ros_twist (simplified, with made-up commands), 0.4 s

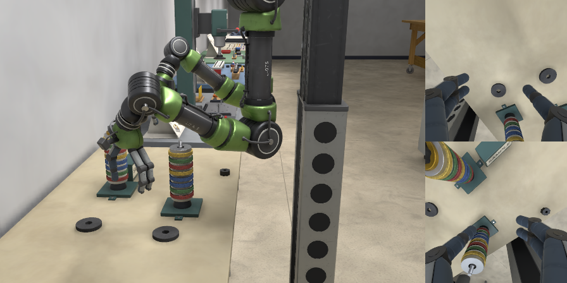R 382 -108 264, 0 1 -100, -55 -83 -1, 66, tips 0 -42 145, 12 41 146, -12 41 147. L 381 356 222, 0 -1 -100, 84 -55 0, 90, tips 0 54 145, 12 -53 146, -12 -53 147. Base. Camera 82 1358 631, 9 -95 -29, -100 -9 -1

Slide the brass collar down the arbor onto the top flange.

right_twist: {linear: {x: 0.124, y: -0.170, z: -0.051}, angular: {x: 0.00, y: 0.00, z: -0.56}}
right_gripper: {position: 0.066}
right_thumb: {thumb_x: 0.000, thumb_y: 0.000, thumb_z: 0.000}
right_index: {index_x: 0.000, index_y: 0.000, index_z: 0.000}
right_middle: {middle_x: 0.000, middle_y: 0.000, middle_z: 0.000}
left_twist: {linear: {x: 0.000, y: 0.000, z: 0.000}, angular: {x: 0.00, y: 0.00, z: 0.00}}
left_gripper: {position: 0.089}
left_thumb: {thumb_x: 0.000, thumb_y: 0.000, thumb_z: 0.000}
left_index: {index_x: 0.000, index_y: 0.000, index_z: 0.000}
left_middle: {middle_x: 0.000, middle_y: 0.000, middle_z: 0.000}
cmd_vel: {linear: {x: 0.000, y: 0.000}, angular: {z: 0.000}}
